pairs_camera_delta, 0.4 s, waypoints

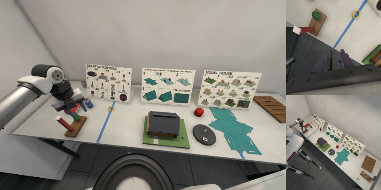R -329 88 491, 0 72 70, 77 -44 45, 46. Base. Camera 650, 0 -71 -70

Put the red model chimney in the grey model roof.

position x=-81 y=-3 z=-5 rotation rx=+0.4 ry=+18.4 rz=+18.0 grip=-1 | base forward=+0 left=+0 turn_left=+0.0
